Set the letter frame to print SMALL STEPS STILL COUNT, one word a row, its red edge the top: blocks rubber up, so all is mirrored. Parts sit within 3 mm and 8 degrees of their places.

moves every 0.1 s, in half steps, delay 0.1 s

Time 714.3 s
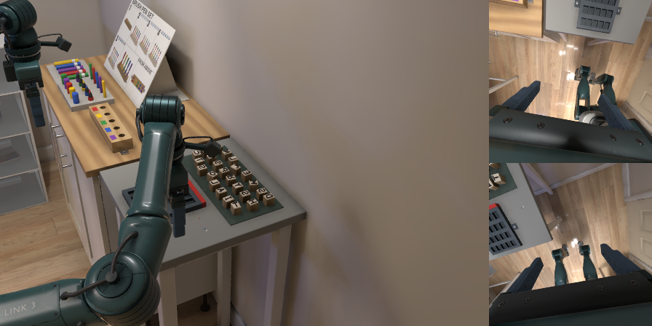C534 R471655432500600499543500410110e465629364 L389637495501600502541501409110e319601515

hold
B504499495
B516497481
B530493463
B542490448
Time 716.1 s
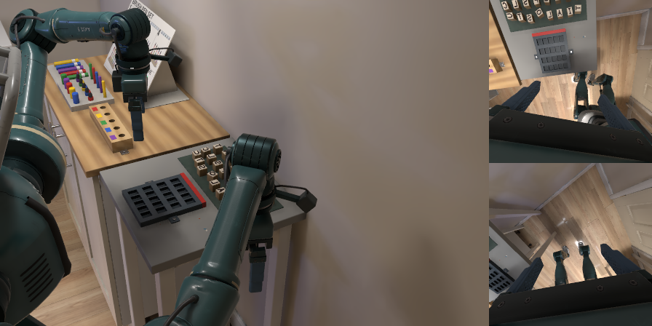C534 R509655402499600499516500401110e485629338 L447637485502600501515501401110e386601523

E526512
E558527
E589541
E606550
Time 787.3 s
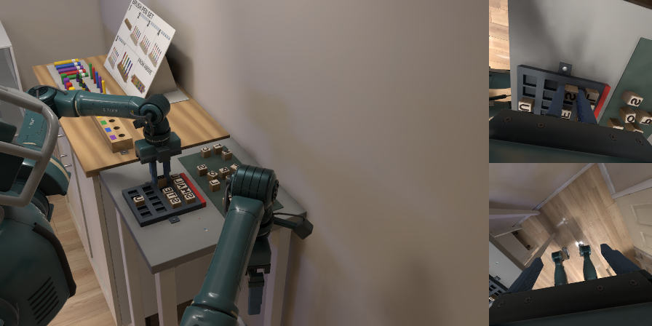C534 R509669402499600499516500401110e485643338 L453702522499600501587501549023e377653535

L500512500
L500506500
hold
hold
L500502500500500500515
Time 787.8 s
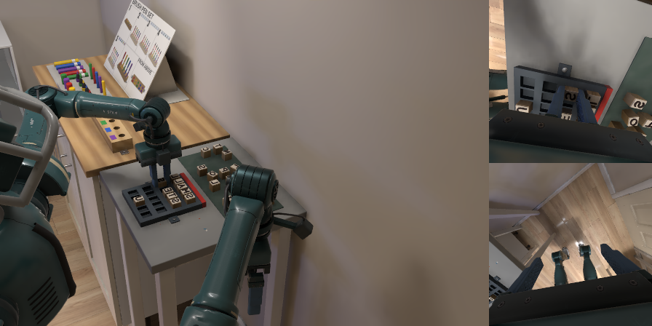C534 R509669402499600499516500401110e485643338 L452703522499600501587500549023e377653535

L500502500500500500508
hold
hold
L500492500
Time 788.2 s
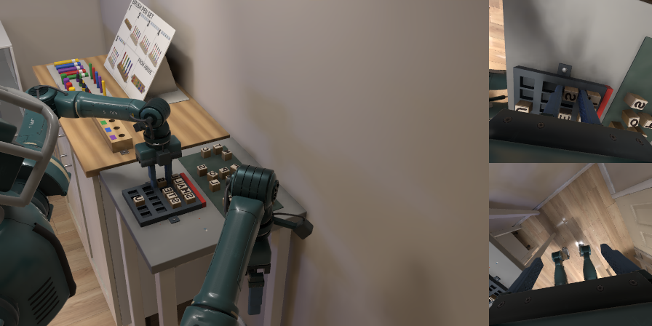C534 R509669402499600499516500401110e485643338 L452704522499600501587500549031e377653535

L500478500
L511470505
L530472518
L552478534
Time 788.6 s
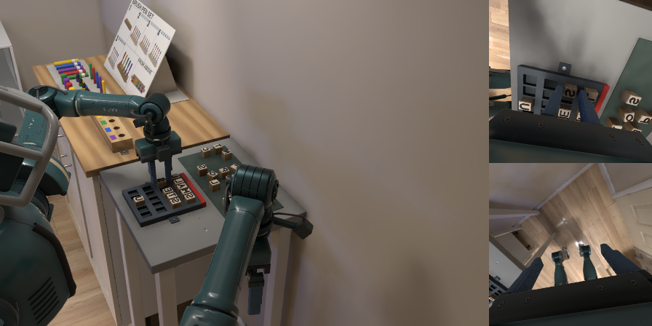C534 R509669402499600499516500401110e485643338 L454699523499600501587500549031e380655536

L574488548
L586494554500502500500
L586498554
L572502544
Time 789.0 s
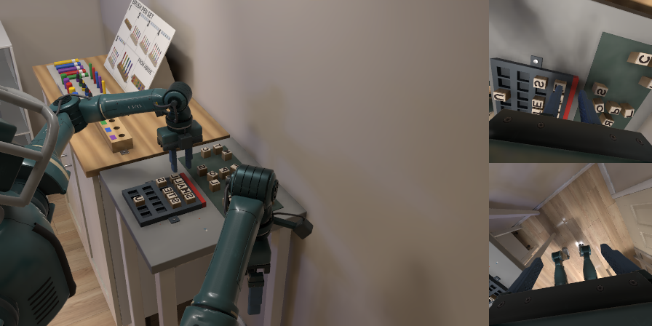C534 R509669402499600499516499401110e485643338 L470696534499600500587501549031e399664537

L548506532
L527508520
L511508509
L502506503
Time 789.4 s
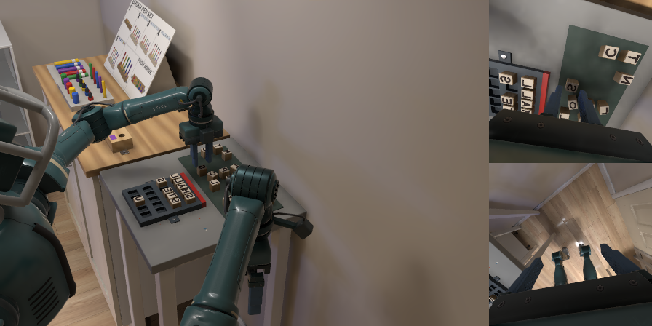C534 R509669402499600499516499401110e485643338 L480698540498600501587501549031e407667535

hold
hold
hold
L498512501500504500500
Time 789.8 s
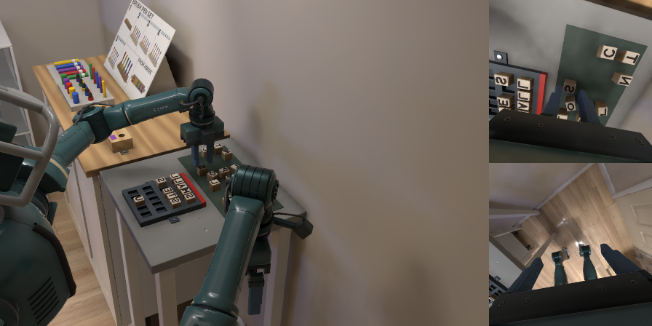C534 R509669402499600499516500401110e485643338 L480698540499600501587501549031e407667535

L497524502
L497528502500502500500
L498522501500502500500
L500512500
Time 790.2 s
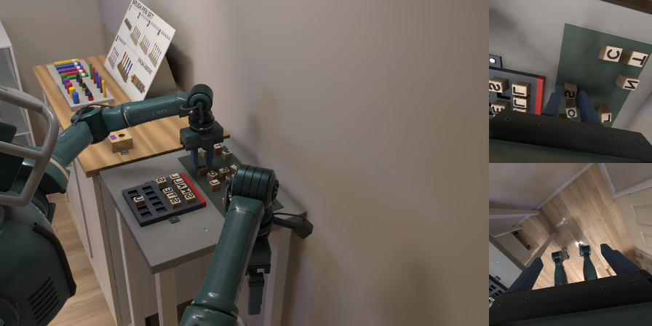C534 R509669402499600499516500401110e485643338 L479703540499600501589501546031e405667536

L500504500
hold
hold
L500500500500500500483
hold
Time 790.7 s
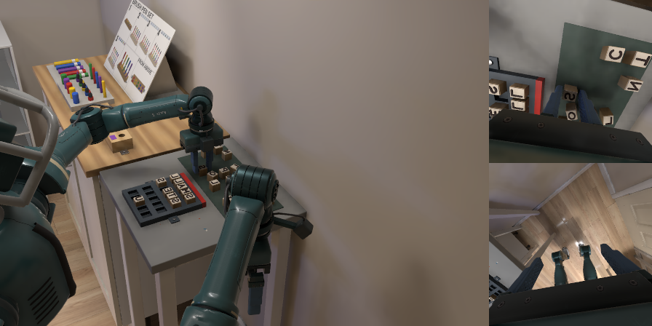C534 R509669402499600499516500401110e485643338 L479704540499600501589501546031e405667536

hold
hold
L500496500
L500478500
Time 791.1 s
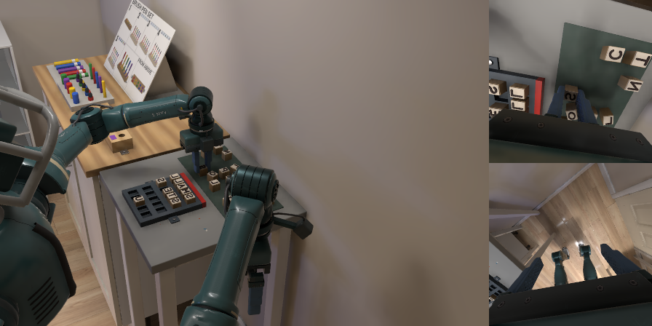C534 R509669402499600499516500401110e485643338 L479704540499600501589501546023e405667536

L499460498
L493454483
L483460463
L471472440501498502500
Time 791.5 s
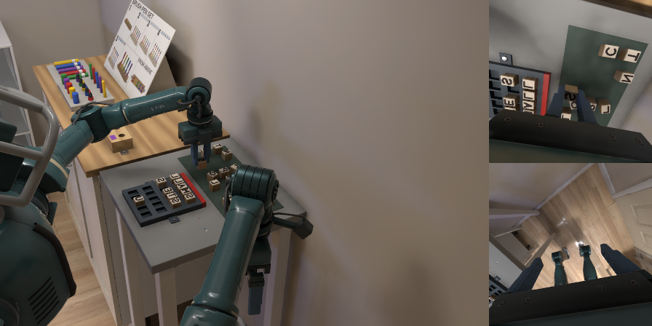C534 R509669402499600499516500401110e485643338 L477695536499600501589500546023e405666536

L462486421
L458496414500498500500
L455502414
L455502414
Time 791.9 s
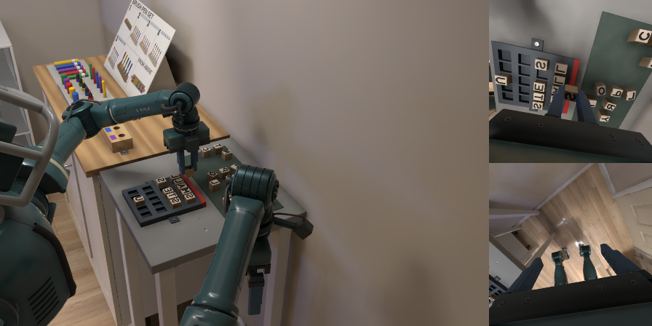C534 R509669402499600499516500401110e485643338 L469693518499600503588500547023e398664537

L455498414498498501500
L457498417
L461502422498498501500
L469508441
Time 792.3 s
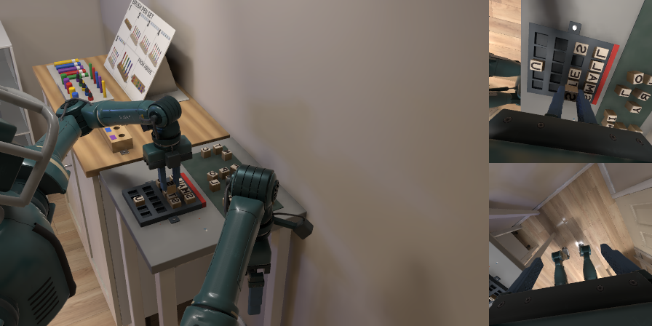C534 R509669402499600499516500401110e485643338 L459693501499600503587500548023e397663537

L479514464
L488520484
L496522495
hold
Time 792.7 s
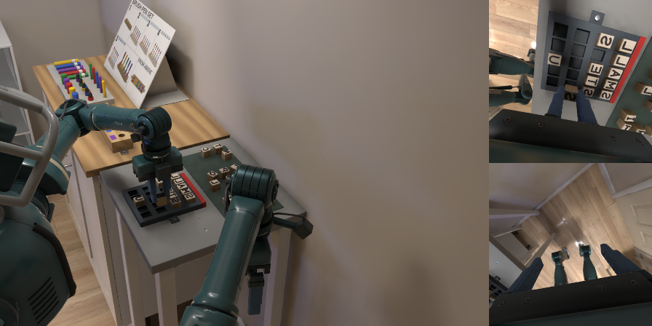C534 R509669402499600499516500401110e485643338 L456696496498600502587500549023e396663537

L500504500
hold
hold
L498508501
L498516501
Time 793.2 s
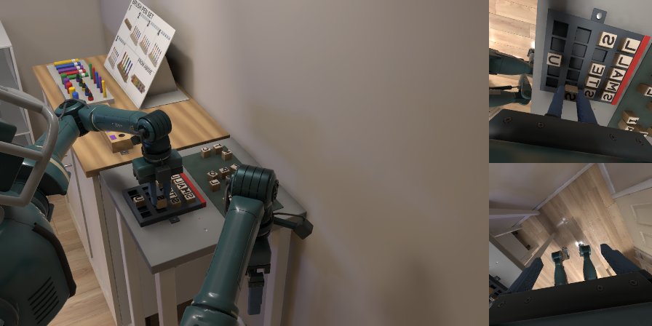C534 R509669402499600499516500401110e485643338 L456697495498600502587501549023e395663537

L498518501499498498500
L500516500
L502516499
L502514499
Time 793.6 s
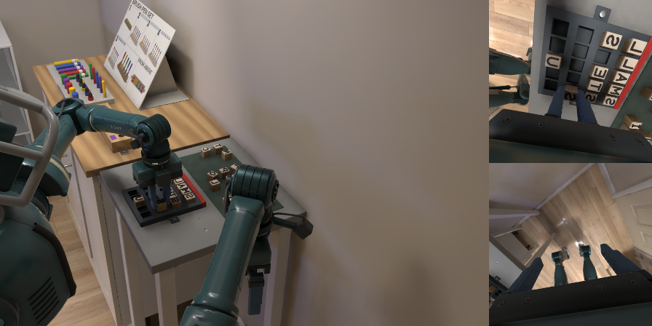C534 R509669402499600499516500401110e485643338 L456701496499600501587500549023e393662537

L500510500
L500506500
L500504500
hold
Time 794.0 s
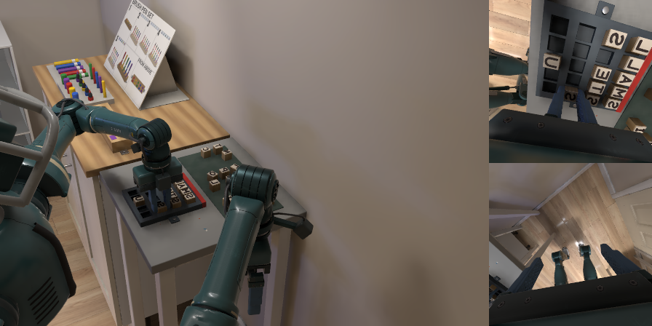C534 R509669402499600499516500401110e485643338 L456703496499600501587500549023e393662537

hold
L500502500501500502515
L500502500501500502508
hold
hold
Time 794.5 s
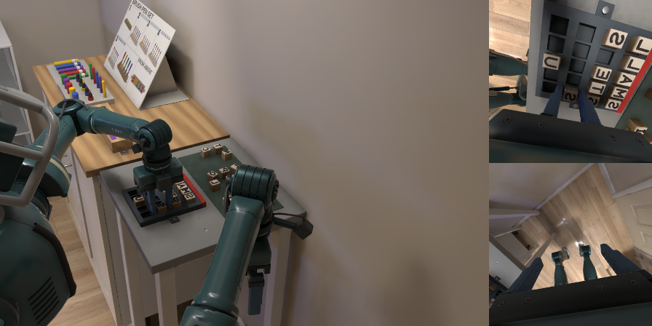C534 R509669402499600499516500401110e485643338 L456703496498600502587501549031e393663537

L500492500
L500478500
L504470512
L513472532
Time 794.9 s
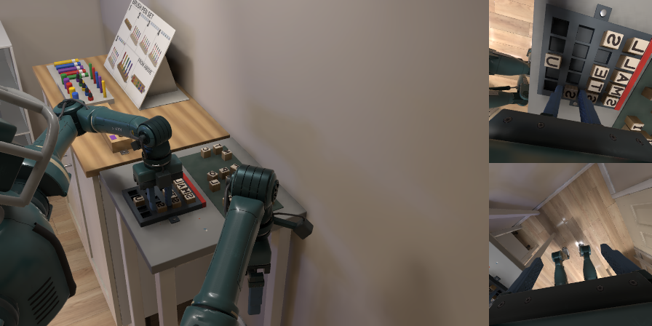C534 R509669402499600499516500401110e485643338 L456699497498600502587500549031e394663537

L525480556
L538488579
L545494593
L545498596
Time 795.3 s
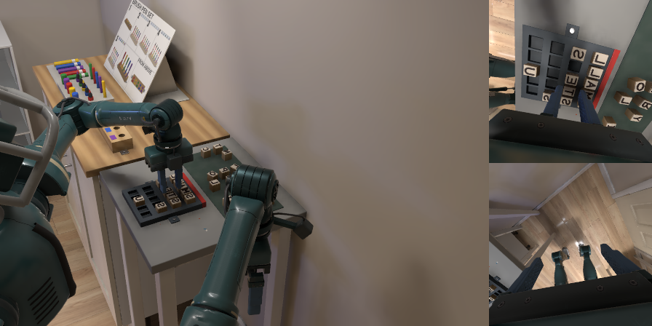C534 R509669402499600499516500401110e485643338 L464696513498600501587501549031e394663537

L545500596500500500500
L546502595
L546502595e536510496
L544502599e543506494
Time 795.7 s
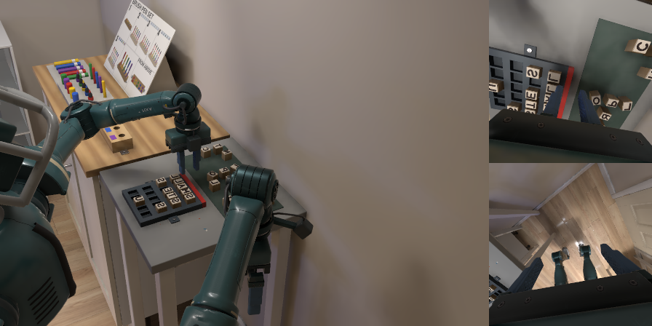C534 R509669402499600499516500401110e485643338 L474696533498600500587502549031e401665536

L544500602
L544502602
L544502599
L544500594
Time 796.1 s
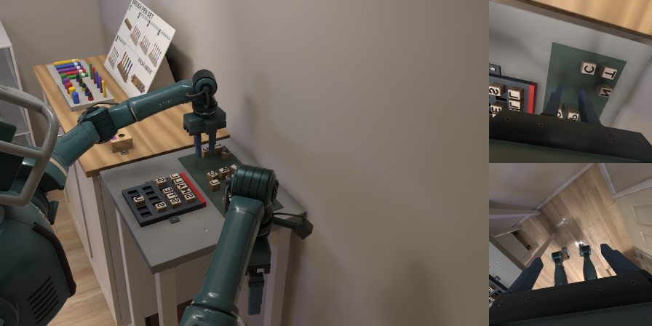C534 R509669402499600499516500401110e485643338 L483697555498600500587502549031e414666533

L538500579
L525504556
L515508534
L506510515
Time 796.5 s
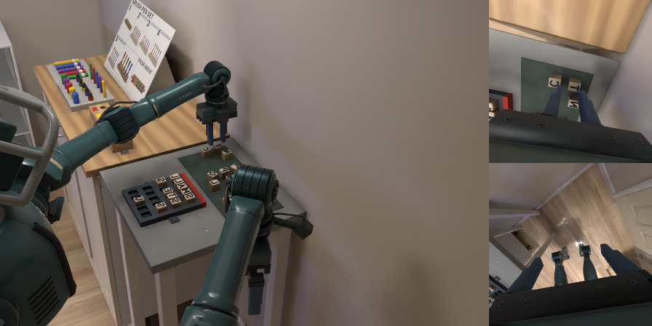C534 R509669402499600499516500401110e485643338 L488698568498600500587502549031e427662529

hold
hold
L500502500
hold
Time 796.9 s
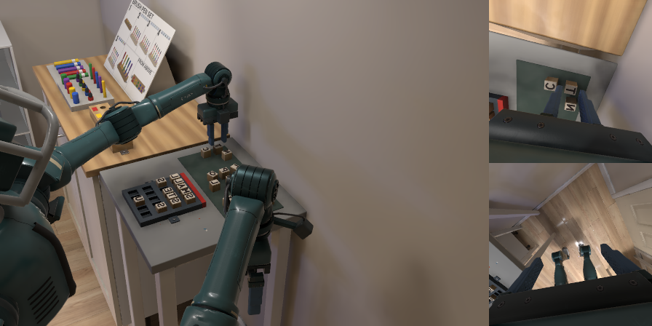C534 R509669402499600499516500401110e485643338 L489698569498600501587501549031e427662529

hold
L500510500
L500520500
L503524500
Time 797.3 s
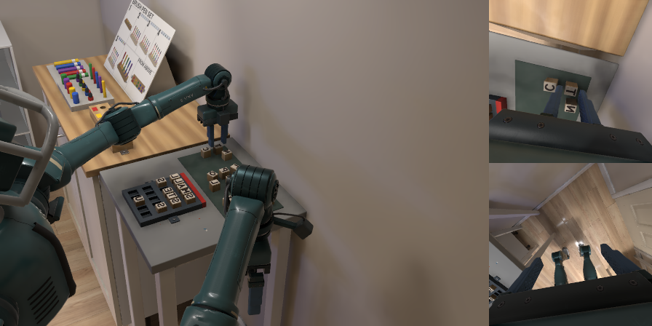C534 R509669402499600499516500401110e485643338 L489701569498600501587501549031e426663529

L503520500
L500512500
hold
hold
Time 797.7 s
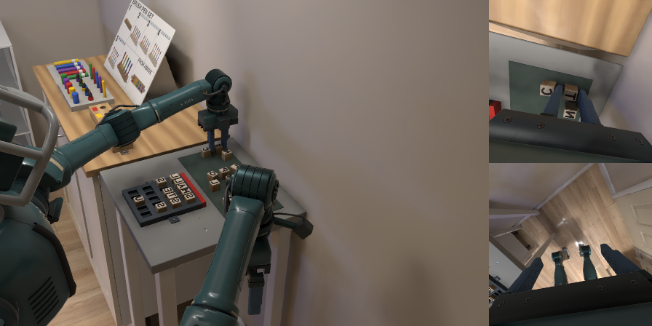C534 R509669402499600499516500401110e485643338 L489704569498600501587501549031e426665529

hold
L500500500500498500483
hold
hold
hold
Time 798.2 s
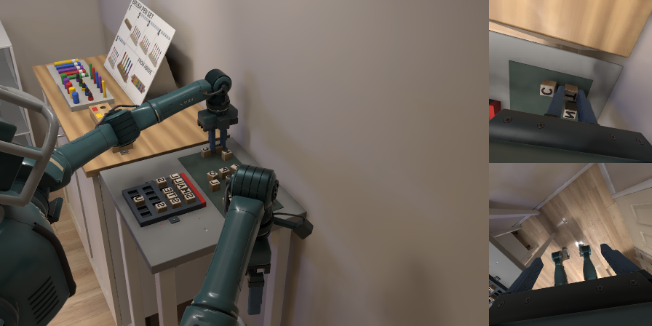C534 R509669402499600499516500401110e485643338 L489704569498600501586501550023e426665529

L500488500
L500468500
L496456488
L486456471
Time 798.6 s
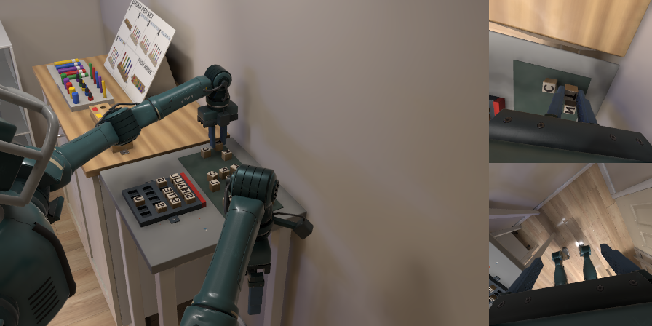C534 R509669402499600499516500401110e485643338 L489698568498600501587501550023e426663529

L474466450
L458482429
L451494415
L447498410
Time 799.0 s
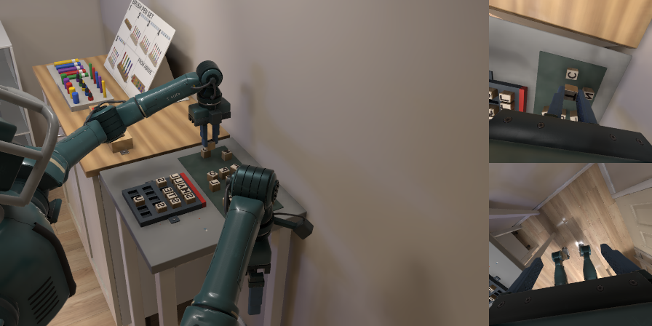C534 R509669402499600499516500401110e485643338 L481693554499600503587500550023e412665534

L449498409497502500500
L450500408
L450502408
L452500406
